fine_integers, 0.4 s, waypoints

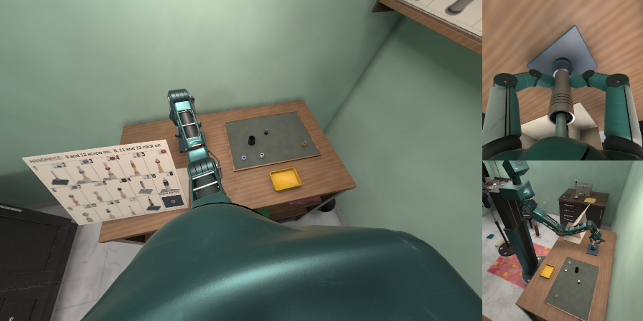R 667 25 902, 0 0 -100, -96 -29 0, 26, tips 0 -23 137, 18 10 137, -17 10 137. Base. Camera 97 -25 1494, 48 -19 -86, -36 -93 0
66744,2480,90227,-25177,18717,4,2563,0,-2305,13665,1781,1028,13654,-1708,986,13677,0,0,0

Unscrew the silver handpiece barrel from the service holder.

66833,2377,90157,-30623,7110,1,752,0,-996,12925,271,115,12521,-317,155,12599,4,7,-3
